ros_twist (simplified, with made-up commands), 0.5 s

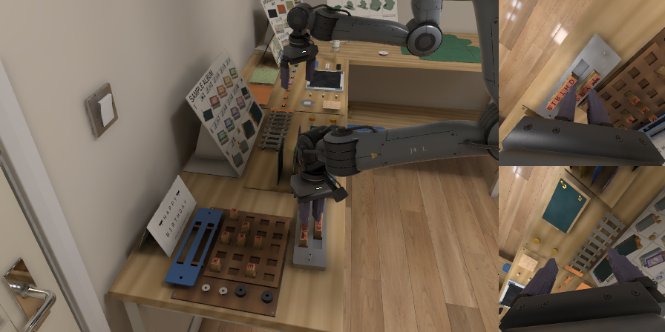R 340 -272 210, 0 0 -100, 71 71 0, 94. L 247 242 80, 0 0 -100, 86 52 0, 24. Base. Camera 238 953 735, 18 -79 -58, -98 -20 -2

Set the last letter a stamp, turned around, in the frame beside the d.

right_twist: {linear: {x: 0.000, y: 0.000, z: 0.000}, angular: {x: 0.00, y: 0.00, z: 0.00}}
right_gripper: {position: 0.094}
left_twist: {linear: {x: 0.044, y: 0.003, z: 0.000}, angular: {x: -0.01, y: 0.01, z: 0.69}}
left_gripper: {position: 0.024}
cmd_vel: {linear: {x: 0.000, y: 0.000}, angular: {z: 0.000}}
